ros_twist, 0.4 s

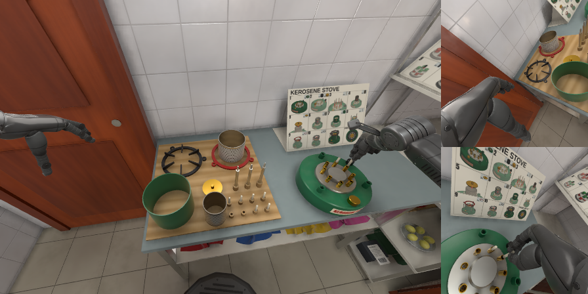R 530 -450 165, 0 1 -100, 90 -44 0, 0, tips 15 39 124, 24 52 126, 7 51 125, -10 42 58, -22 41 53. L 333 416 313, 1 0 -100, -97 26 -1, 96, tips 15 12 123, 21 -106 124, 4 -106 125, -13 -107 122, -28 -104 102. Base. Head 5 45. Camera 72 7 633, 70 6 -71, 9 -100 0

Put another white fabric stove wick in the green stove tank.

right_twist: {linear: {x: -0.007, y: 0.000, z: -0.010}, angular: {x: 0.01, y: -0.11, z: 0.00}}
right_gripper: {position: 0.000}
right_thumb: {thumb_x: 0.000, thumb_y: 0.000, thumb_z: 0.000}
right_index: {index_x: 0.000, index_y: 0.000, index_z: 0.000}
right_middle: {middle_x: 0.000, middle_y: 0.000, middle_z: 0.000}
right_ring: {ring_x: 0.000, ring_y: 0.000, ring_z: 0.000}
right_little: {little_x: 0.000, little_y: 0.000, little_z: 0.000}
left_twist: {linear: {x: 0.000, y: 0.000, z: 0.000}, angular: {x: 0.00, y: 0.00, z: 0.00}}
left_gripper: {position: 0.096}
left_thumb: {thumb_x: 0.000, thumb_y: 0.000, thumb_z: 0.000}
left_index: {index_x: 0.000, index_y: 0.000, index_z: 0.000}
left_middle: {middle_x: 0.000, middle_y: 0.000, middle_z: 0.000}
left_ring: {ring_x: 0.000, ring_y: 0.000, ring_z: 0.000}
left_little: {little_x: 0.000, little_y: 0.000, little_z: 0.000}
cmd_vel: {linear: {x: 0.000, y: 0.000}, angular: {z: 0.000}}
head: {pan: 0.00, tilt: 0.00}
